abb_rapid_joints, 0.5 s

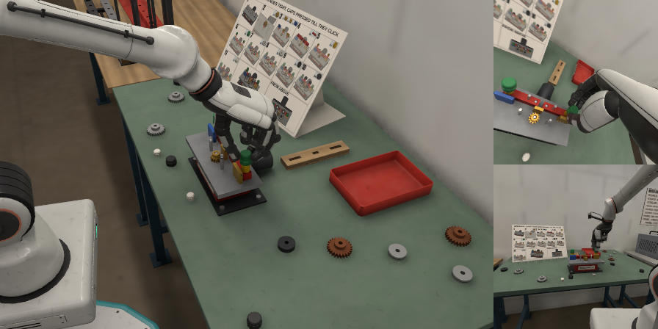R joints -11 -14 128 -19 34 7, 530 95 140, 0 1 -100, 100 4 0, 16, tips 22 47 176, 34 83 178, 9 86 178, -15 61 79, -31 60 73. Torso joints 392. Base. Camera 358 -676 755, 17 75 -64, 98 -22 0
MoveAbsJ [-10.9,-13.8,128.2,-18.5,33.9,7.5], vmax, fine, tool0;
g_MoveTo 16.1;
Set_thumb [21.8,46.8,176.0];
Set_index [34.1,82.6,177.8];
Set_middle [8.9,85.7,177.7];
Set_ring [-14.6,60.9,79.5];
Set_little [-31.0,59.6,72.5];
Set_torso [392.1];
Set_base [0.0,0.0,0.0];

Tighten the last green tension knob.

MoveAbsJ [-21.7,-10.0,124.5,-53.3,54.3,58.1], vmax, fine, tool0;
g_MoveTo 1.2;
Set_thumb [22.5,55.6,173.5];
Set_index [32.7,76.2,175.6];
Set_middle [8.6,78.8,174.7];
Set_ring [-15.0,61.5,79.0];
Set_little [-30.4,59.5,72.6];
Set_base [-0.2,-0.1,0.0];
